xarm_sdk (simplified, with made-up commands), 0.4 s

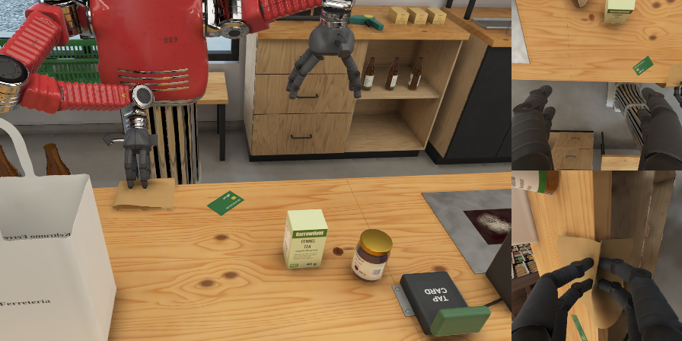R 395 -37 3, 71 0 -71, -71 0 -71, 4, tips 18 -11 145, 18 9 144, -18 9 144, -18 -11 145. L 458 413 308, 0 0 -100, 0 -100 0, 126, tips 18 74 147, 18 -74 147, -18 -74 147, -18 74 147. Camera 1302 134 730, -79 13 -60, 12 99 5
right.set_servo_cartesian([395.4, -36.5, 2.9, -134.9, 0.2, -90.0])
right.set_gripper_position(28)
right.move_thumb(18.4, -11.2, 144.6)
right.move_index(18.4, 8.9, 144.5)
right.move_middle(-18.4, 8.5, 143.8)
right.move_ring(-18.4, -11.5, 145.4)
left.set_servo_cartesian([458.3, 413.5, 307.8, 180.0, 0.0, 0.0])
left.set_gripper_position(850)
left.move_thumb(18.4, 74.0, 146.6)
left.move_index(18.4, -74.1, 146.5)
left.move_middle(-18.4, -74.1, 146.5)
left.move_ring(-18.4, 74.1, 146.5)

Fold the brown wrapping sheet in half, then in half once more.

right.set_servo_cartesian([396.3, -36.6, 3.5, -134.8, 0.0, -90.0])
right.set_gripper_position(1)
right.move_thumb(18.3, -3.1, 141.2)
right.move_index(18.4, -6.3, 138.2)
right.move_middle(-18.4, -4.5, 138.6)
right.move_ring(-18.4, 5.9, 137.9)
left.set_servo_cartesian([459.1, 413.5, 307.4, 180.0, 0.0, 0.0])
